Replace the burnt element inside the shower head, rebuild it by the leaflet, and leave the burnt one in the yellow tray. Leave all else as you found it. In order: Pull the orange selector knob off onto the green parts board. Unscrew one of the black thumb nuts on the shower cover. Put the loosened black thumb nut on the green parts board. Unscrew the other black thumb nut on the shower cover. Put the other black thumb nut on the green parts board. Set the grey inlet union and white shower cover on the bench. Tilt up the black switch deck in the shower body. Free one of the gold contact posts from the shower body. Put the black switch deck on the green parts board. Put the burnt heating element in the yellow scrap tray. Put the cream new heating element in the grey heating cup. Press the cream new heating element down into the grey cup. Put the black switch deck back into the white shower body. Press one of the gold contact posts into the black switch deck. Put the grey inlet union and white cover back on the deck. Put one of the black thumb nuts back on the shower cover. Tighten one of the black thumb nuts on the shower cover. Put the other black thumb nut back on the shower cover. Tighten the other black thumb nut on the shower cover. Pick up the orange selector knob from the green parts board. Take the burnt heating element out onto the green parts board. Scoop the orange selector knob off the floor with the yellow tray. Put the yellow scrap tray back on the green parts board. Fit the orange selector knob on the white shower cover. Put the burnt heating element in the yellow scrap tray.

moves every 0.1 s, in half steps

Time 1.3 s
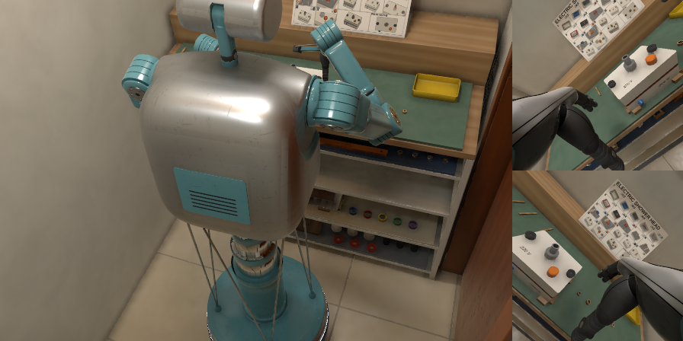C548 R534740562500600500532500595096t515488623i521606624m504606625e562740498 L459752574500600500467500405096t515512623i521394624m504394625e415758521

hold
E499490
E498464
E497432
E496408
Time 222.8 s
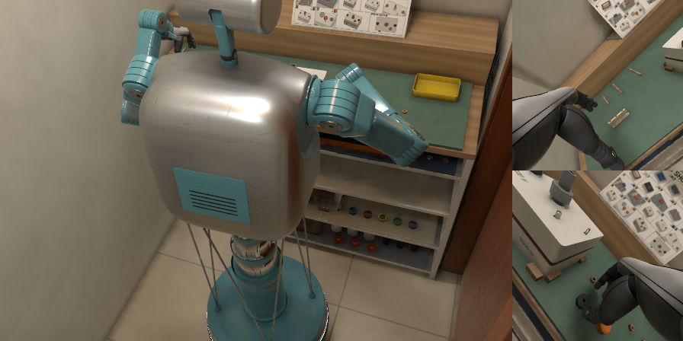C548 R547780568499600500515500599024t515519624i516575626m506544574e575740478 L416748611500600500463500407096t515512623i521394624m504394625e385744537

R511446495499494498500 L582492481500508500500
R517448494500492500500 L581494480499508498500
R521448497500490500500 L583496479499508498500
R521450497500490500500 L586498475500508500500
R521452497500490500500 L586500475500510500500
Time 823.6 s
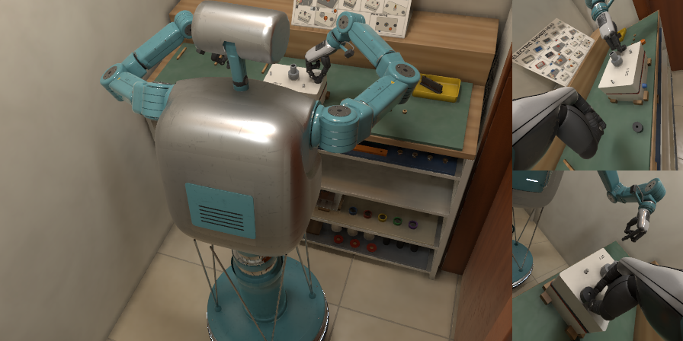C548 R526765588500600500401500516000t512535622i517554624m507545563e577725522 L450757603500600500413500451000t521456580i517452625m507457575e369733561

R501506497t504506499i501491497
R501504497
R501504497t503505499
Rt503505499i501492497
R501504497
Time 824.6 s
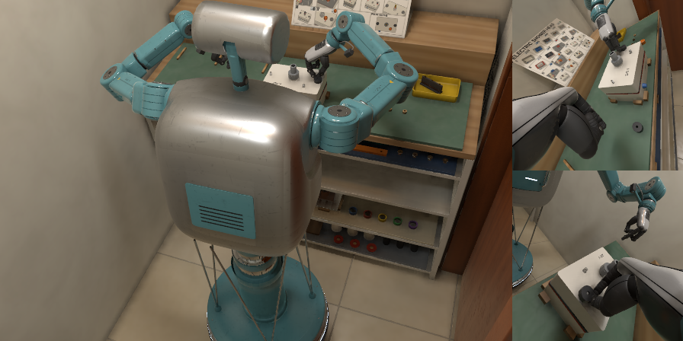C548 R526766589500600500401500516000t514543621i517548623m507545563e576725523 L450757602500600500413500451000t521456580i517452625m507457575e369733561

R500504500500512500500i501495498
R500506500500524500500i501494499
R502506499500530500500i501495499
R501506497500532500500t503501500
R499508498498532501500t504504499i501494497
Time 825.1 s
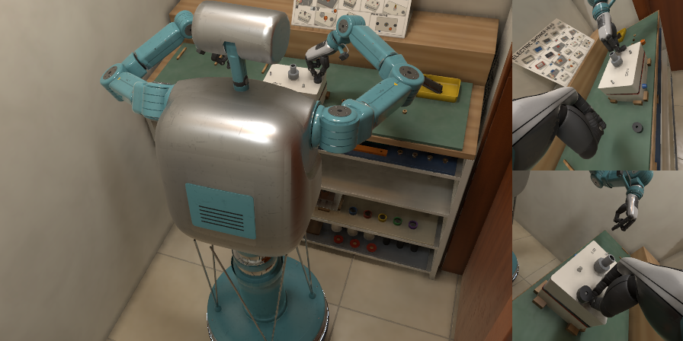C548 R526766590500600500407500537000t512541622i518547623m507545563e579726520 L451757602500600500413500451000t521456580i517452625m507457575e369733561

R498508496498532501500t503498502i498506502m499499511
R499506498500532500500t502498503
R500504500500534500500i499508503
R502508499499534498500t503500502
R501508497500534500500t504499501i500501501
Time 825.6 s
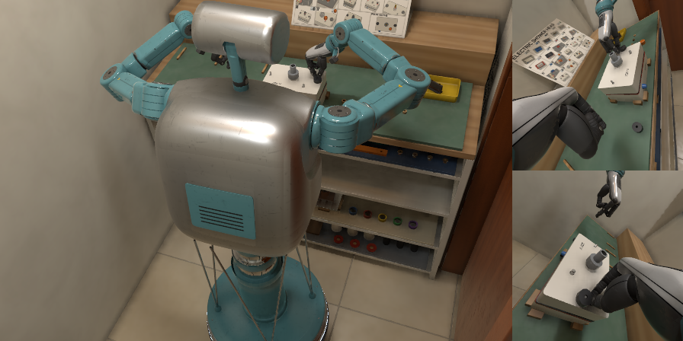C548 R526765590500600499422501563000t513541624i517552625m506544574e583725517 L450756602500600500413500451000t521456580i517452625m507457575e369733560

R502508499500532500500t503504499i500495499m500500499
R502508499500532500500t503509496i501489496m500500497
R502506499500532500500t504511496i502487495
R499504498500534500500m500500497
R501504497500534500500m500500497
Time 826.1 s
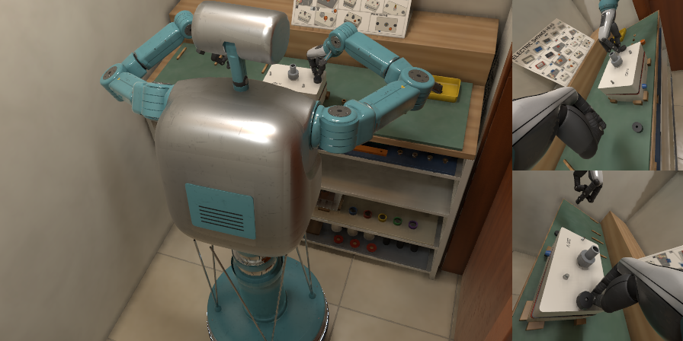C548 R526766590500600499443500582000t511545622i517546624m506544570e585725514 L450757602500600500413500451000t521456580i517452625m507457575e369733561

R502502499500532500500m500500497
R503502501500532500500i501494497m500500497
R501502502500532500500m500500497
R501502502500522500500m500500497
R500502500m500500497
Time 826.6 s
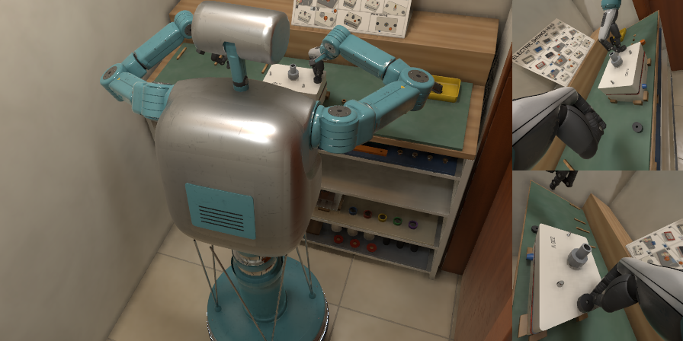C548 R527766590500600499464500593000t511546622i518545623m506544566e585725514 L450756602500600500413500451000t521456580i517452625m507457575e369733561

Rm500500497
Rm500501498
Rm500501498
R502504499499514498500t505503499i500497499
R502504499499544498500t505504499
R503504501500570500500t506504499i501496499
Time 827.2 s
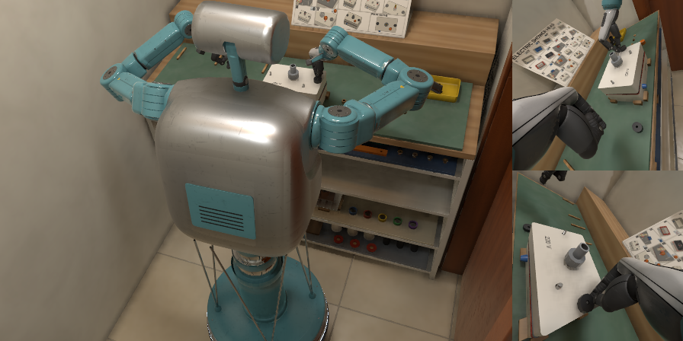C548 R527766590500600499477501597000t510548621i518544623m506545563e584725515 L451756602500600500413500451000t521456580i517452625m507457575e369733561

R503504501500580500500t506505499i501495498
R504504498500580500500
R502502499500580500500t506506499i501495497m500500501
R502502499499580498500
R501504497499582498500
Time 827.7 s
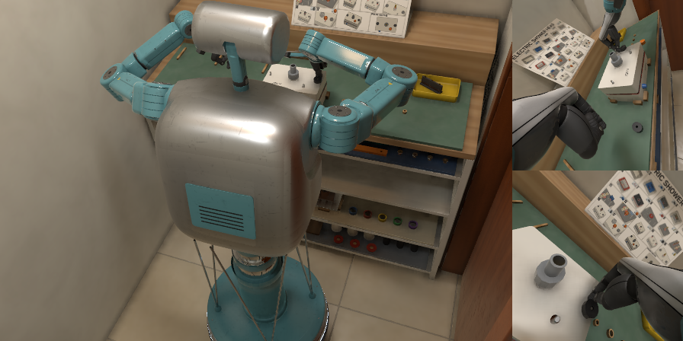C548 R528766590499600499546501589000t512552621i519541621m506545563e574728524 L451756602500600500413500451000t521456580i517452625m507457575e369733561

R501504497499582498500i500497499
R500504496499576498500i500498500m500500499
R500500500500490500500t504502500
hold
Rt504490504i498510503m500499504
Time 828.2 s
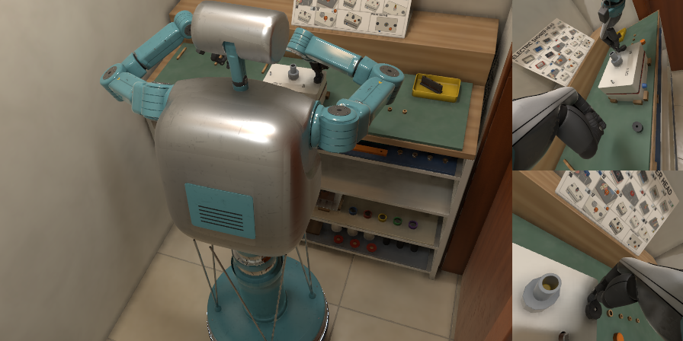C548 R528766590499600499567501575000t511554620i519541622m506545563e569730527 L451756602500600500413500451000t521456580i517452625m507457575e369733561

Rt504502500i500496498m500499503
Rt505502500m500500501
hold
R500500500t506497501i500501500m500500501
Rt505487503i498512503m500501504
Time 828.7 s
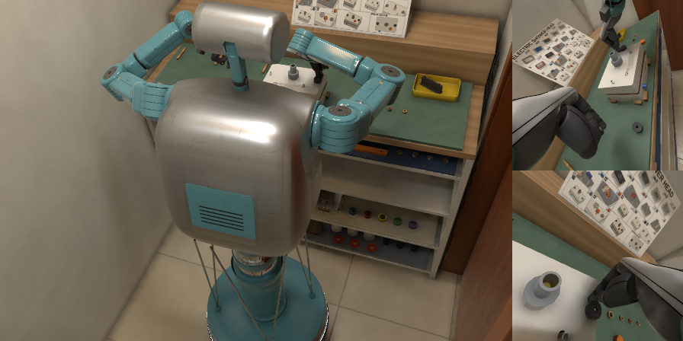C548 R528766590499600499566501575000t510554620i518540622m506545564e569730527 L451756602500600500413500451000t521456580i517452625m507457575e369733561

Rt505479504i497520504m500499505
Rt505478505i497523504m500499508
Ri497521504
Rm500499505
Rm500500502
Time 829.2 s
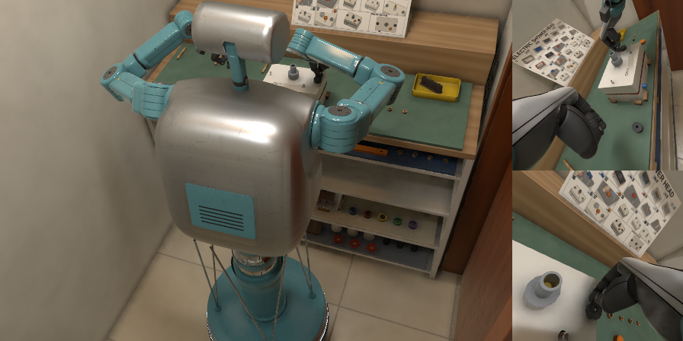C548 R528766590499600499566501575000t511553617i519543619m506544573e569730527 L451756602500600500413500451000t521456580i517452625m507457575e369733561

hold
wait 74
R499500498500488500500
R498500496500464500500
R499500494500444500500
R499500494500436500500
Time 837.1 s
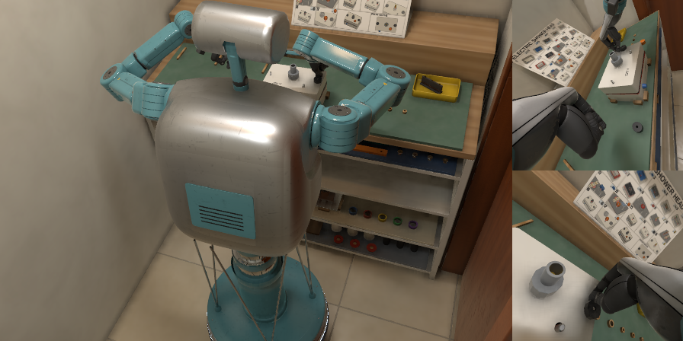C548 R528766590500600499548501588000t510553617i519544620m506544574e573730524 L450757602500600500413500451000t521456580i517452625m507457575e369733561

R499500494498434501500t505479507
R501502493498434501500t505480507
R498504492499434503500t505482506
R498506490499434503500t505480506
R497506488498434501500t504477506i499503500
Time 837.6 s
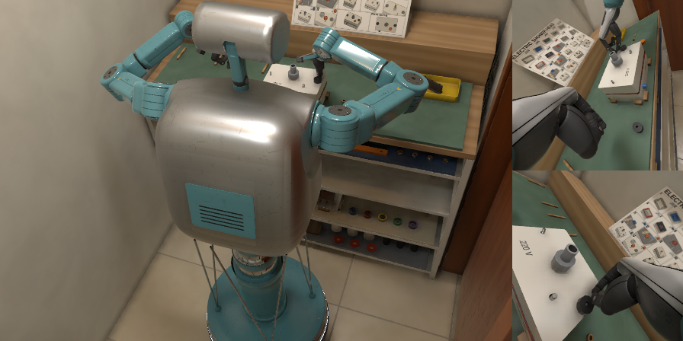C548 R528765590500600499493501600000t514547620i516561626m506544574e583729516 L451757603500600500413500451000t521456580i517452625m507457575e369733561

R499500498500522500500t504474506
R500500500500548500500t504471507
Rt504471506i500501500
Rt505473504
R495510489t504473503
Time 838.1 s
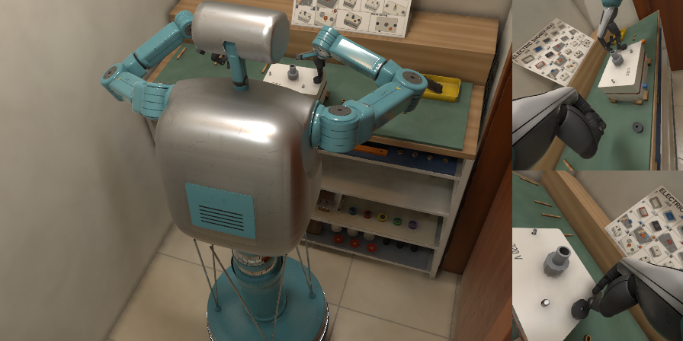C548 R529763591500600500502500600001t515537623i515562625m506544574e581728517 L451757603500600500413500451000t521456580i517452625m507457575e369733561

R495512489498506501500t504473503
R495512489498522501500t503473503
R494514487497534499500
R492514488497540499500t503474503
R490516489497540499500t504474503
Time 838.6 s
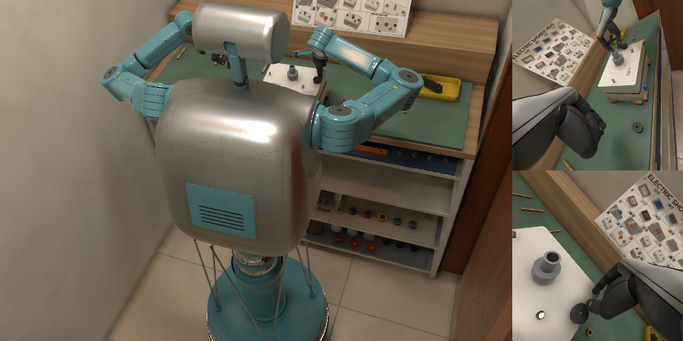C548 R530763591500600500523500597004t515533623i516562625m506544574e579729520 L451757602500600500413500451000t521456580i517452625m507457575e369733561

R489516490498540501500t504474503
R488516488498532501500
R486516489498518501500t507474502e487504510
Rt507475502
Rt505479502
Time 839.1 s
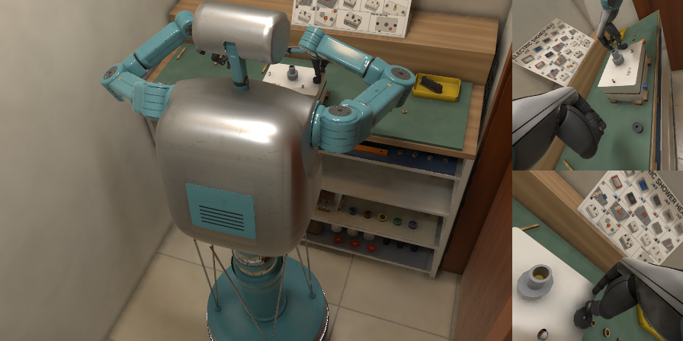C548 R530763591499600500545500590007t516531625i515562625m506544574e575729523 L451757602500600500413500451000t521456580i517452625m507457575e369734561

Rt503482502
Rt501491502i500499501
R492510493t499502500i500496500
R494508496t499504500i501495500
R497504499t499503500i501493499
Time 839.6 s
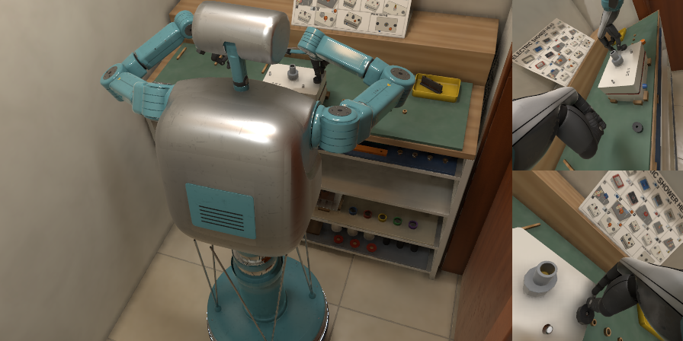C548 R529764591499600499544501590000t516539623i516560626m506544574e575729523 L451757602500600500413500451000t521456580i517452625m507457575e369734561

Rt499500501i501494500
Rt499500501i500495500
R500500500t499501501i500495500
Rt500502501
R500504500t500499500
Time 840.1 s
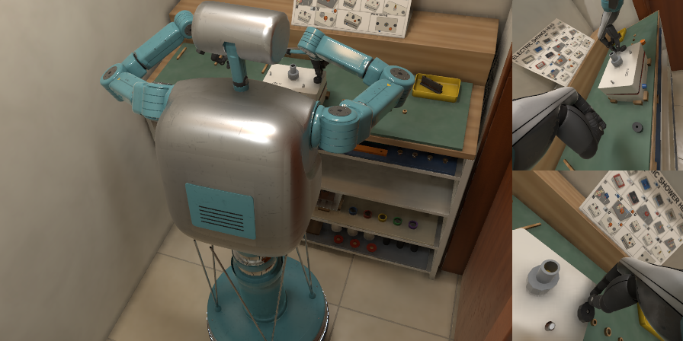C548 R529764591499600499544501590000t515541624i516554626m506544574e574729523 L450756602500600500413500451000t521456580i517452625m507457575e369734561

Rt500505499i501492498m500500499
R500506500t501509497i502488496m500500497
Rt501512496i503486495
R500504500m500500497
Ri502486495m500500497
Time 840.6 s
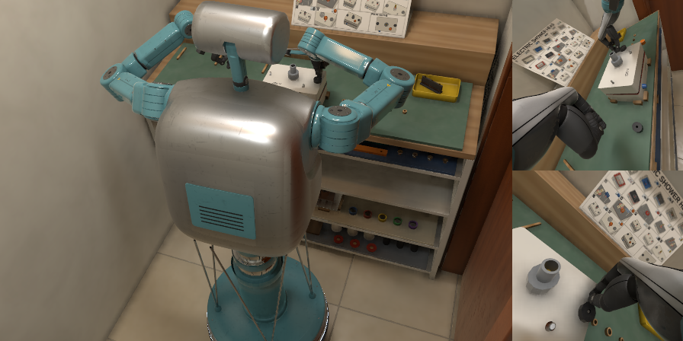C548 R529765591499600499544501590000t515542624i519551626m506544571e574730523 L451756602500600500413500451000t521456580i517452625m507457575e369734561

R500502500t501511496m500500497
R500504500m500500497
Rt501510497i502489496m500500497
Rt501509497i502490497m500500497
Rt501508497i502491497m500500497
Rt500507498i500493498m501500500
Rt501513496i501488495
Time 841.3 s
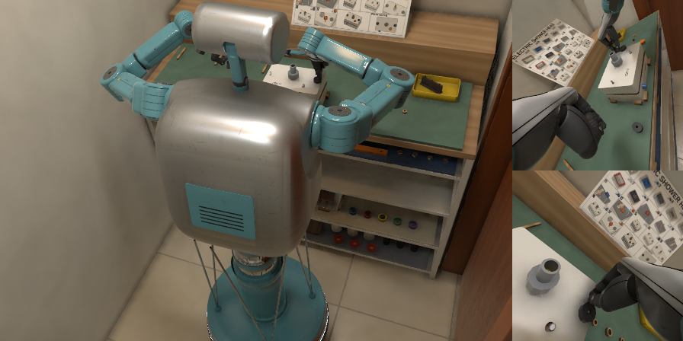C548 R529765591499600499544501590000t515542624i518551626m506544565e574730523 L450756602500600500413500451000t521456580i517452625m507457575e369734561

Rt501512496m500501500
Rt501507498i501493498m500500499
Rt500502500i500500501m500500502
Rm500499505
Rt501511496i502489496
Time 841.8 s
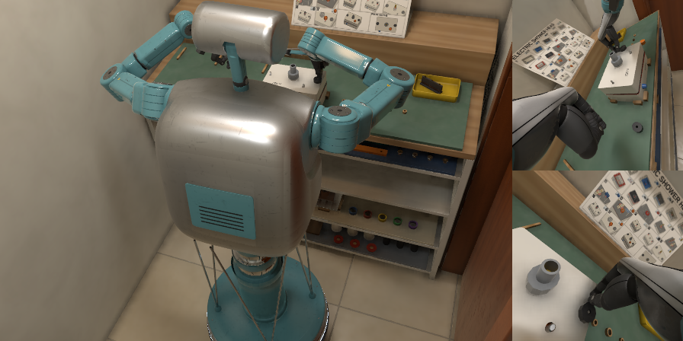C548 R529765591499600499544501590000t515542625i516553626m507544567e574730523 L450756602500600500413500451000t521456580i517452625m507457575e369734561

Rt501510496i502489496m500500501
Rt501510497m500500497
Rt501501500i500499500m500500499
Rm500500502
R500500500t500500499i499501500m500500504
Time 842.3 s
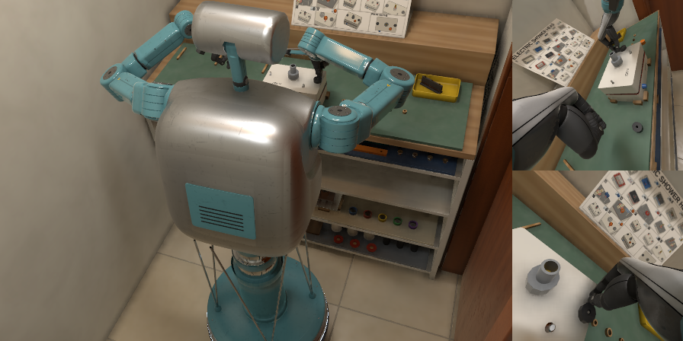C548 R529765591499600499544501590000t515541625i517552626m507544569e574730523 L450756602500600500413500451000t521456580i517452625m507457575e369734561

Rt500493500i499507501m500500504
Rt500484500i498518501m500500504
Rt500481500i498522501
Rt500479500i498522499
Rt500477501i500512497
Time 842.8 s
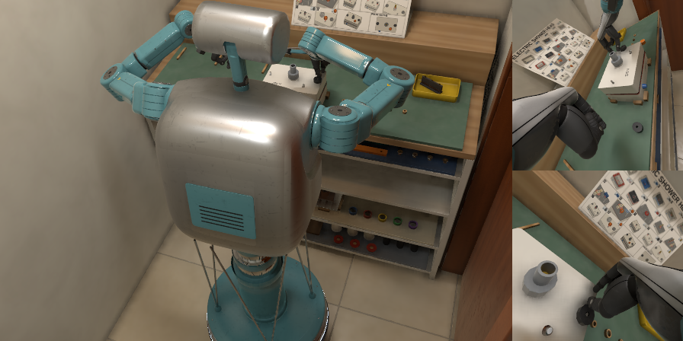C548 R530765592499600499544501590005t516537622i515571627m507544574e574729523 L451757603500600500413500451000t521456580i517452625m507457575e369734561

Rt499475502i500506497
Rt499474502
Rt499473502i500498500
Rt499472502i500496501
Rt499471503
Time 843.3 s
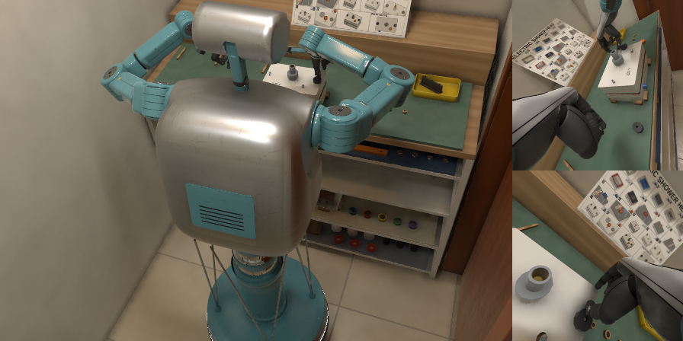C548 R530764593499600500545501589014t516529621i515574624m507544574e574729523 L451757603500600500413500451000t521456580i517452625m507457575e369734561

Rt499471503
Rt499471503
Rt499471502i500499501
Rt499471501
hold
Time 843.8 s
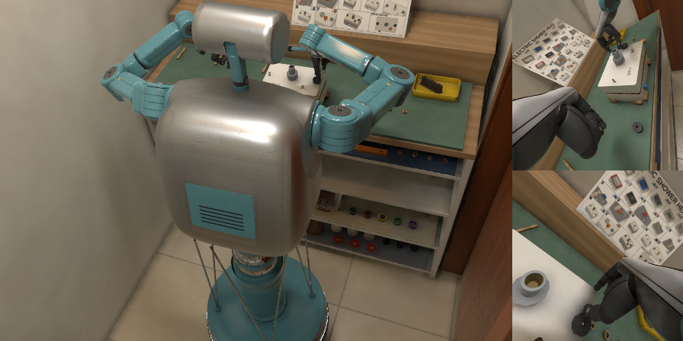C548 R530763593499600500545501589018t515524624i515571625m507544574e574729524 L451757603500600500413500451000t521456580i517452625m507457575e369734561

Rt499472500
Rt499472500i500501500
Rt499471500i500502500
hold
hold
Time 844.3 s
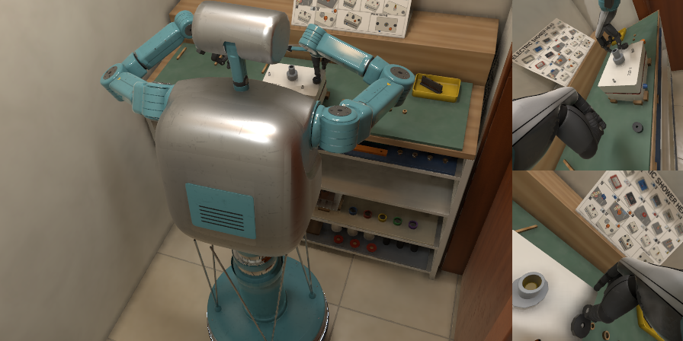C548 R530763593499600500545500589020t515522625i515571625m507544574e574729524 L451757602500600500413500451000t521456580i517452625m507457575e369734561

Ri500502500
Ri500501500
Ri500499500
Rt500475498i500499500
R492520488t500476498
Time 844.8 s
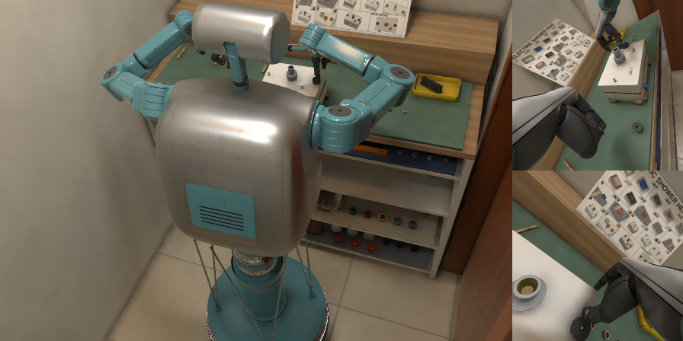C548 R530763593499600500545501589023t515519625i515572626m507544574e574728524 L451757602500600500413500451000t521456580i517452625m507457575e369734561

hold
R493520490t501498500i501494499m500500499
Rt501510498i501488497m500500497
R494522492t501515497i502485496
R495518494m500500497
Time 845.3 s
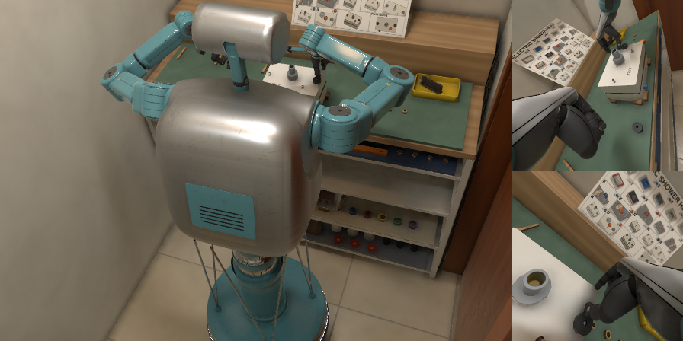C548 R530764593499600499544501590012t516530622i515571625m507544571e574729524 L451757602500600500413500451000t521456580i517452625m507457575e369734561

R497512495t501504499i502485497m500500497
R499504498t499485504i499508502m499500502
R501502502t498481504m500499504
R499504503t498479504m500499504
Rt498478503m500500502
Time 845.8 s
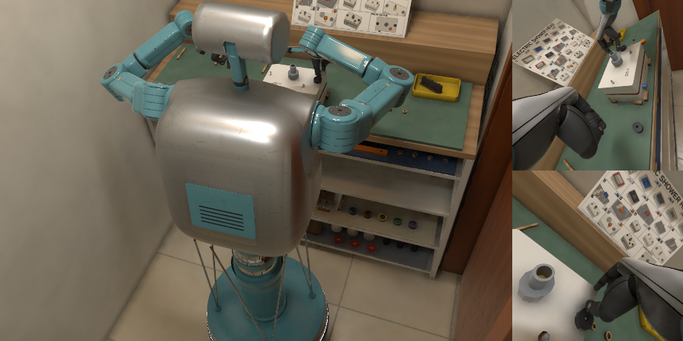C548 R530765594499600499545501590011t516531623i515571625m507543574e574729524 L451756602500600500413500451000t521456580i517452625m507457575e369734561

R496506497t498478503
R496506497t498477503
Rt498477502
R497508493t498477501
R497510493t498477501
R497508495t498476500
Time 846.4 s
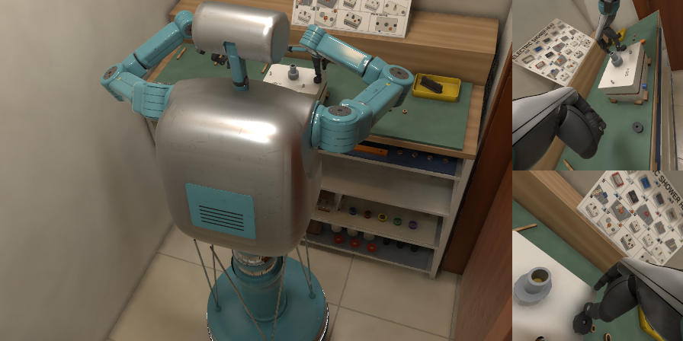C548 R531764595499600500545501589016t516526624i515572625m506543574e574729524 L451757603500600500413500451000t521456580i517452625m507457575e369734561

Rt498476500
R495508494t498476500
R495510494t497476500
R495510494
R495510494t497477500
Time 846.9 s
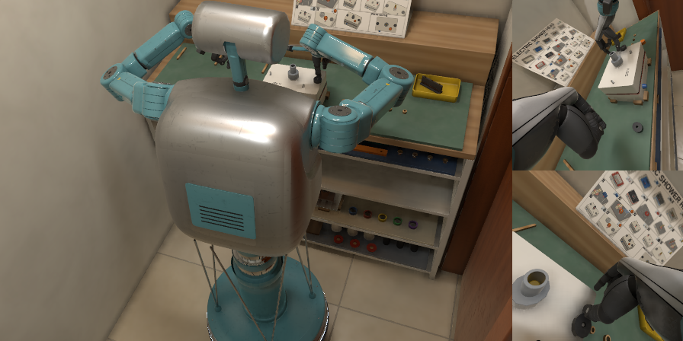C548 R531764595499600500545501589020t516523624i515572625m506543574e574729524 L451757602500600500413500451000t521456580i517452625m507457575e369734561

R495510494t497477500
R495510494
R495510494
R495508494
R495508494
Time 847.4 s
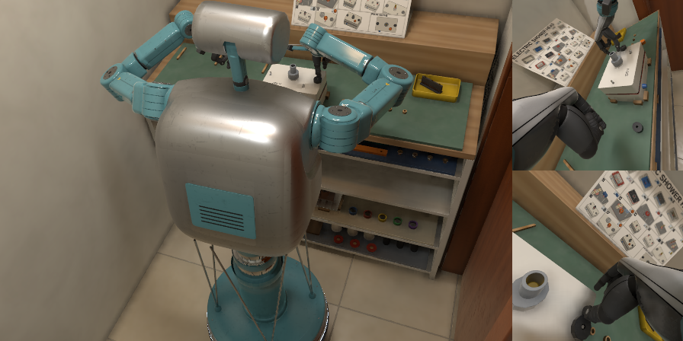C548 R531765596499600499545501589022t515521625i515572625m506543574e573729524 L451757602500600500413500451000t521456580i517452625m507457575e369734561

R496508495
R497508495
R497508495t498481499
R497508495
Rt498483499
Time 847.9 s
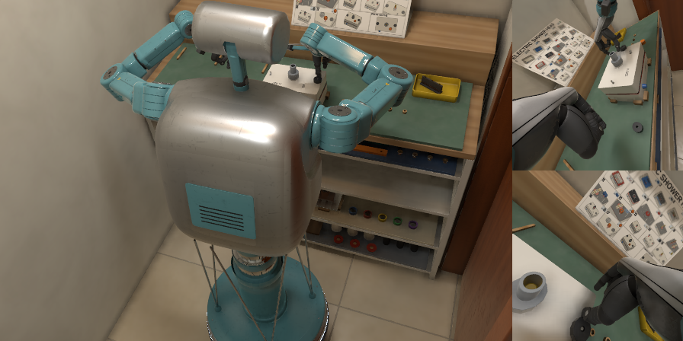C548 R531765596499600499545501589024t515518624i515572625m506543574e573729524 L451757602500600500413500451000t521456580i517452625m507457575e369734561

hold
Rt498485500
Rt498486501
Rt498487501
hold
Rt498488500
Rt498489500
hold
Rt498490500
R498506496
R499506498t498490500
R499504503t498491500
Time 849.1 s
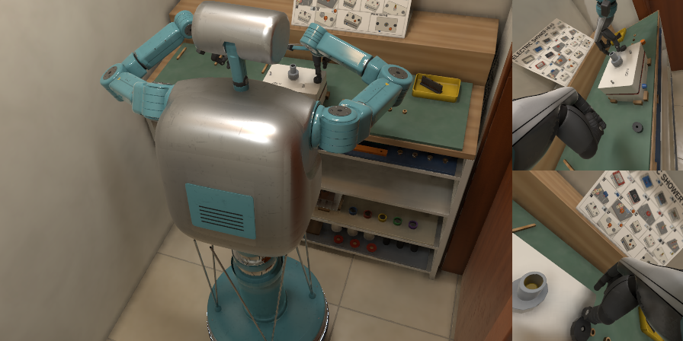C548 R531765596499600499544501590024t515518625i515572625m506543574e573729524 L451757602500600500413500451000t521456580i517452625m507457575e369734561

R500502504t498492500
R503500505t499494500
R503496505t500496500
R503492505t500499500
R503490505t500501500
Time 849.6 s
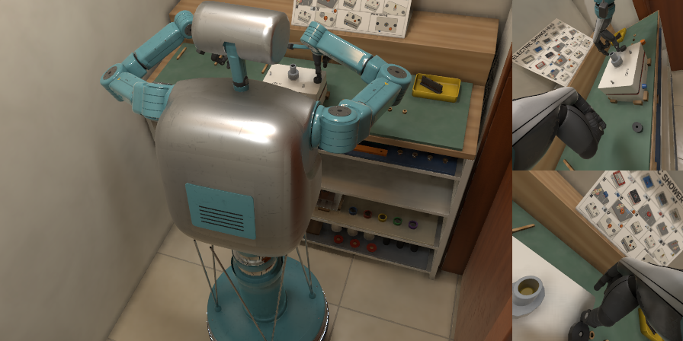C548 R532764598499600499544501590029t514513625i515572625m506543574e573729525 L451756602500600500413500451000t521456580i517452625m507457575e369734561

R503490505t501506500
R503488505t501508500
R501488502
R499490498
R499490498
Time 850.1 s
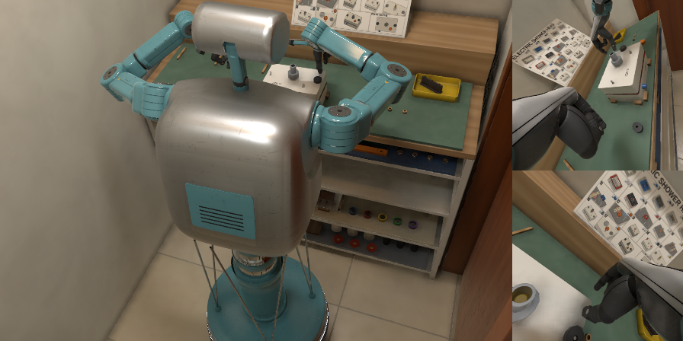C548 R532762599499600499544501590021t515521625i515572625m506543574e572727525 L451756602500600500413500451000t521456580i517452625m507457575e369734561

R499488498
R499486498
R497486499
R496488497
R498490496
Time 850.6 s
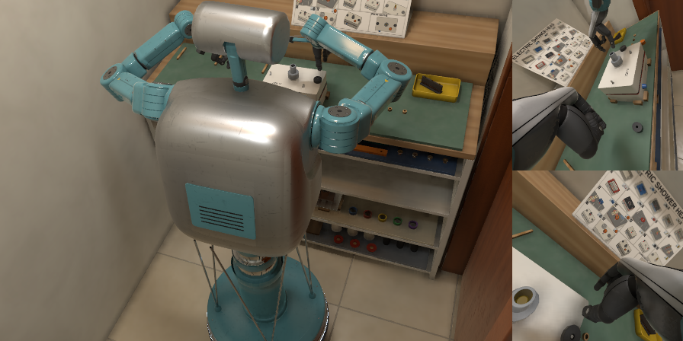C548 R532758598499600499544501590021t515521625i515572625m506543574e572726526 L451756602500600500413500451000t521456580i517452625m507457575e369734561

R500492496
R501494497
hold
hold
R499500498
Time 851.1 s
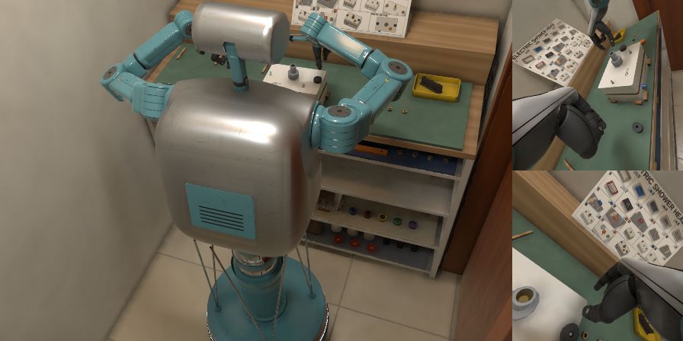C548 R532757598499600499544501590021t515521625i515572625m506543574e573725526 L451756602500600500413500451000t521456580i517452625m507457575e369734561

hold
R500500500
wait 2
R498500496500494500500
R497500493500486500500t500497500i500503500
R495500489500478500500
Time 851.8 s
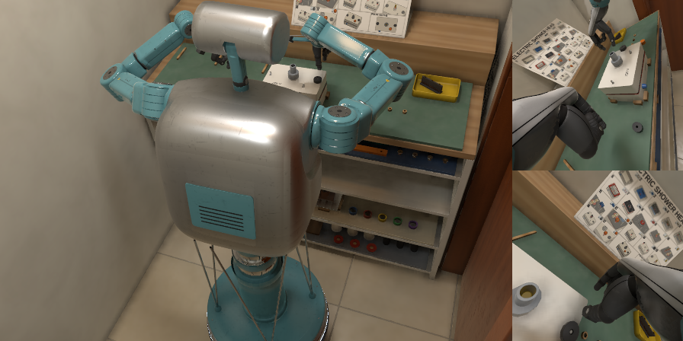C548 R531757597499600499540501592022t515521625i515572626m506543574e574725525 L450756602500600500413500451000t521456580i517452625m507457575e369734561

R494500487500474500500i500503500
R494498487502472499500e523496483
R494498487501470502500
R493498486501470502500
R493500486500470500500
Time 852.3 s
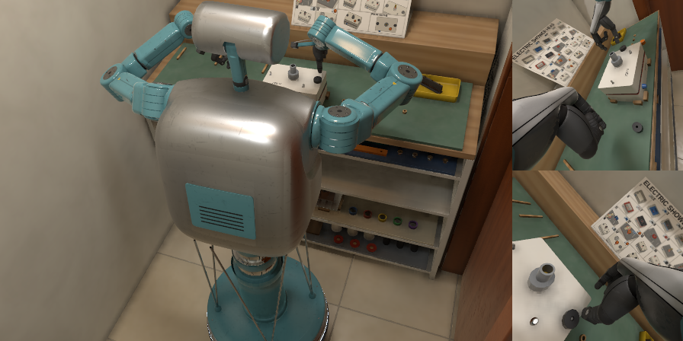C548 R529757593499600500516500599026t515518625i515575626m506543574e579725521 L451757602500600500413500451000t521456580i517452625m507457575e369734561

R493500486500470500500
R496500486500470500500
R496504486500470500500
R496506486500470500500
R496508486500470500500
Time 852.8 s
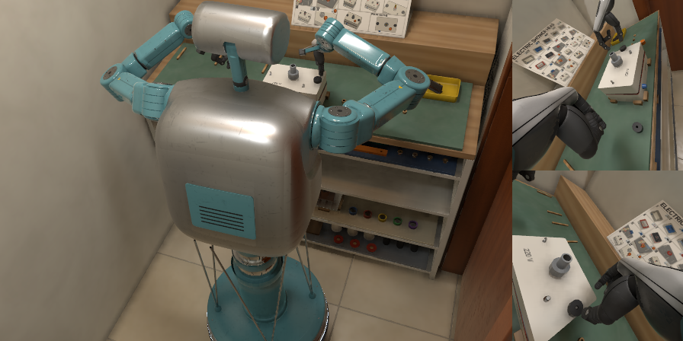C548 R528757590500600500489500599026t515518625i515575626m506543574e583726517 L451756602500600500413500451000t521456580i517452625m507457575e369734561

R496508486500470500500
R494508487500470500500
R494506487498470501500
R496508486498474501500
R498512490500478500500
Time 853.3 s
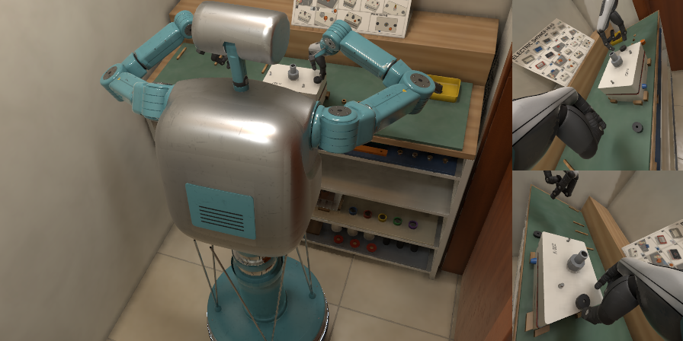C548 R527759586500600500463501593026t515518625i515575626m506543574e585728513 L450756602500600500413500451000t521456580i517452625m507457575e369734561

R497514495501484502500
R496512497
R497506499500498500500
hold
hold
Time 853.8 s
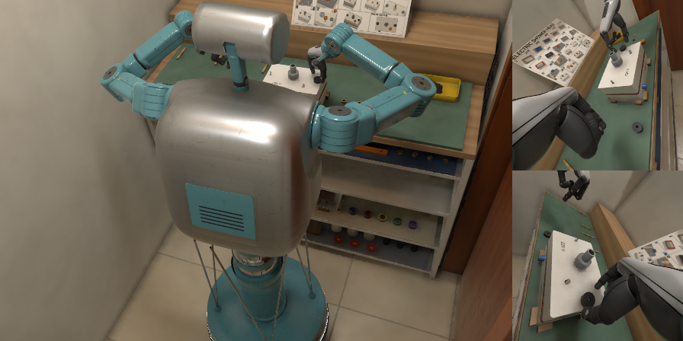C548 R526761586500600500456500590026t515518625i515575626m506543574e586729512 L451756602500600500413500451000t521456580i517452625m507457575e369734561

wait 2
R500502500
R501504497
R503506496
R503508496500498500500
R504510498
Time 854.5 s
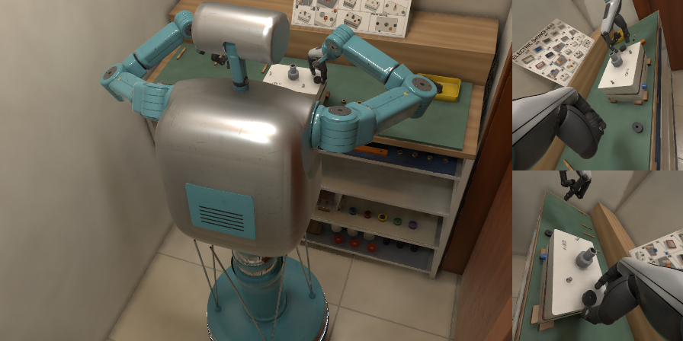C548 R527763585500600500456500590026t515518625i515575626m506543574e586729512 L451756602500600500413500451000t521456580i517452625m507457575e369734561

R502510499
R503510501
R500508500e502496499
hold
hold
